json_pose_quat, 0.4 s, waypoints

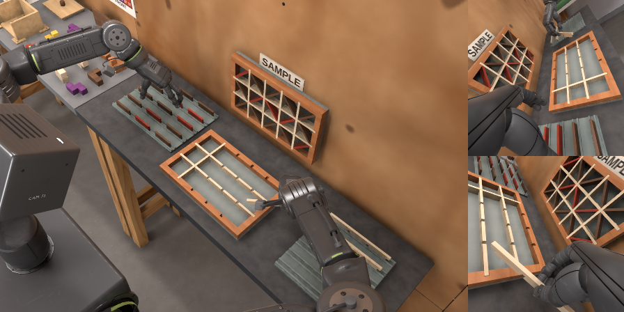R 552 -90 79, 0 5 -100, 74 67 4, 1, tips 13 32 105, 18 46 104, 4 45 101, -9 33 55, -17 33 50. L 528 330 143, 0 0 -100, -50 86 0, 81, tips 13 11 103, 20 -89 104, 6 -90 105, -8 -33 56, -18 -33 50. Base. Camera 41 -435 995, 45 45 -78, 71 -70 0
{"right": {"position": [0.552, -0.090, 0.079], "rotation": [0.009, -0.407, -0.913, -0.024], "gripper": 0.001, "thumb": [0.013, 0.032, 0.105], "index": [0.018, 0.046, 0.104], "middle": [0.004, 0.045, 0.101], "ring": [-0.009, 0.033, 0.055], "little": [-0.017, 0.033, 0.050]}, "left": {"position": [0.528, 0.330, 0.143], "rotation": [0.000, -0.261, 0.965, 0.000], "gripper": 0.081, "thumb": [0.013, 0.011, 0.103], "index": [0.020, -0.089, 0.104], "middle": [0.006, -0.090, 0.105], "ring": [-0.008, -0.033, 0.056], "little": [-0.018, -0.033, 0.050]}, "base": [0.000, 0.000, 0.000]}

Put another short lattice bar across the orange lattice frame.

{"right": {"position": [0.539, 0.042, 0.080], "rotation": [0.020, -0.143, -0.988, -0.046], "gripper": 0.000, "thumb": [0.013, 0.042, 0.101], "index": [0.018, 0.041, 0.102], "middle": [0.004, 0.042, 0.100], "little": [-0.018, 0.033, 0.050]}, "left": {"rotation": [0.000, -0.261, 0.965, -0.001], "thumb": [0.013, 0.010, 0.103], "index": [0.019, -0.089, 0.104]}}
